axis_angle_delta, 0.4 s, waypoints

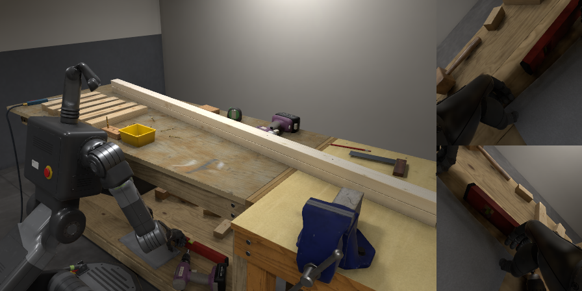R 449 -131 322, 9 0 -100, 98 18 9, 28, tips 15 23 124, 21 66 125, 4 66 125, -12 67 121, -28 69 110. L 473 130 323, -21 -1 -98, -94 28 20, 24, tips 15 -27 125, 21 -66 126, 4 -67 125, -13 -67 122, -28 -69 110. Camera -490 -1189 1483, 71 58 -40, 63 -78 -1

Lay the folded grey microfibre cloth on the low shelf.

right position: -1.7 -0.8 4.4; rotation: -0.09 0.35 0.93 7.2; gripper: 3.1; thumb: 0.0 0.1 0.0; index: 0.0 0.4 0.0; middle: 0.0 0.4 0.0; ring: 0.0 0.3 0.0; little: 0.0 0.4 0.0
left position: -2.6 0.7 4.5; rotation: -0.04 -0.78 -0.62 6.3; gripper: 3.2; thumb: 0.0 0.4 0.0; index: 0.0 -0.4 0.0; middle: 0.0 -0.3 0.0; ring: 0.0 -0.4 0.0; little: 0.0 -0.4 0.0
